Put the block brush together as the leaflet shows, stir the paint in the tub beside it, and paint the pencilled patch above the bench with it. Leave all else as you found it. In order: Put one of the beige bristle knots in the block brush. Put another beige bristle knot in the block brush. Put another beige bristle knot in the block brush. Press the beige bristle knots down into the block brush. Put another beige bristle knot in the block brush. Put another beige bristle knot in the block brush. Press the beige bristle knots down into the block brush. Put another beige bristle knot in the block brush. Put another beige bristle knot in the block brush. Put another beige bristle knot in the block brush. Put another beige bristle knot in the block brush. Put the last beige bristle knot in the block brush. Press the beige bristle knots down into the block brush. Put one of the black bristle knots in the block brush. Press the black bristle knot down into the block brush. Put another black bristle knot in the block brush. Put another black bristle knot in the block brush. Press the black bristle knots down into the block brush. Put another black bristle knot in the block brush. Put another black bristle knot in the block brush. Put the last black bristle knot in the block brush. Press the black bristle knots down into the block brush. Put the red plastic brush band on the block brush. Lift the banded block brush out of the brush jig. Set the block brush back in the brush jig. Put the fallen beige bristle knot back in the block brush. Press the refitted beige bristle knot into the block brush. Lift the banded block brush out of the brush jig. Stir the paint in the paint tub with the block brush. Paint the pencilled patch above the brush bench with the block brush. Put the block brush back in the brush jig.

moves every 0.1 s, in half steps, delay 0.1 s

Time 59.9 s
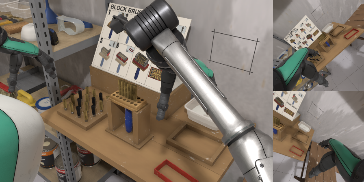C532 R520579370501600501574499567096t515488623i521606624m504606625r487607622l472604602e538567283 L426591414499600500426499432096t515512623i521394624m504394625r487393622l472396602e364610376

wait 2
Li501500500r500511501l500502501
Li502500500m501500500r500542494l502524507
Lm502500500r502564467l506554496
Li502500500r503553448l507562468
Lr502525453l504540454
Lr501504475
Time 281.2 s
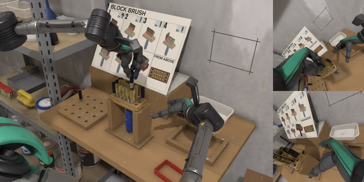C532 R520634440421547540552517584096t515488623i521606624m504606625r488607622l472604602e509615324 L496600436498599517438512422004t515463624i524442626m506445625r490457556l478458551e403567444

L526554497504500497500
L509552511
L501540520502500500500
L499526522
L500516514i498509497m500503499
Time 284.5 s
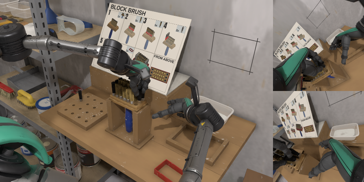C532 R520634440421547540552517584096t515488623i521606624m504606625r488607622l472604602e509615324 L499616441499598519438514423007t515465625i524441626m506444625r490457556l478458551e404575445

Lt500502500i500498500m500497500
hold
Lm500497500
Li500501500
L500494498
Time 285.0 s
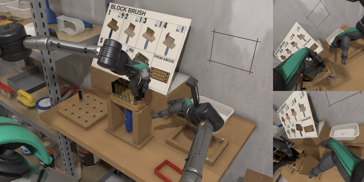C532 R520634440421547540552517584096t515488623i521606624m504606625r488607622l472604602e509615324 L499616441499598519438514423011t515467625i524439626m506441625r490457556l478458551e404575445

L500490498
L500482498e499486496
L500478498m500501500
L500482498
Lm500500501r500501502l500501502
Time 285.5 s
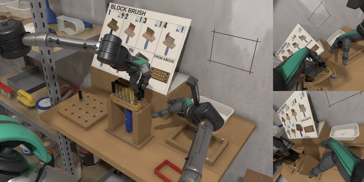C532 R520634440421547540552517584096t515488623i521606624m504606625r487607622l472604602e508614324 L499613440499598519438514423011t515467625i524440626m506441625r490457556l478458551e404573445

Lm500499500r500501504l500501503
Lr500503505l501502506
L498496500r500501506l500501504
L498486500l500500503
L496476503t500502500i500498500m500497501r500499504l500500502
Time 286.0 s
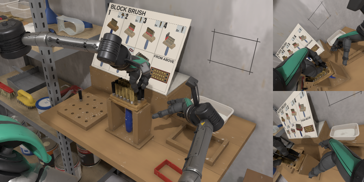C532 R520634440421547540552517584096t515488623i521606624m504606625r488607622l472604602e508615324 L499611441499598519438514423011t515467625i524440626m506440625r490460563l478460556e404572445

L480478517t500507500i500493500m500492501r500500502
L460486533496500499500m500493500r500500502
L445492545494500499500l500500501
L438492552494500501500e437498543
L435494555494500501500
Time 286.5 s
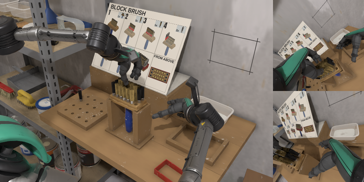C532 R520634440421547540552516584096t515488623i521606624m504606625r488607622l472604602e509615324 L489608449499599516438512422025t515473625i524433626m506433625r490459565l478460558e393572453

L431496559494500501500
L429496562494500501500l501501501e420504533
L427500562492500501500
L427502560492500501500
L425510560492500501500
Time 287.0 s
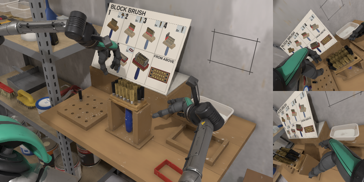C532 R520634440421547540552516584096t515488623i521606624m504606625r488607622l472604602e509614324 L472607464499599510438508422025t515473625i524433626m506433625r490459566l479461559e376573460

L430512566494500501500
L430518568494500501500e420512508
L432524565492500501500
L434528563492500499500
L438538563494500499500
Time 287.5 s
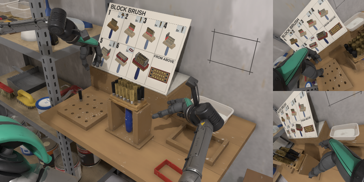C532 R520634440421547540552517584096t515488623i521606624m504606625r488607622l472604602e509615324 L452613482499600503438502422025t515473625i524433626m506433625r490459566l479461559e352579464

L442548562494500501500
L447558557496500501500
L452564551
L459572544e463518493
L466574537500500500500
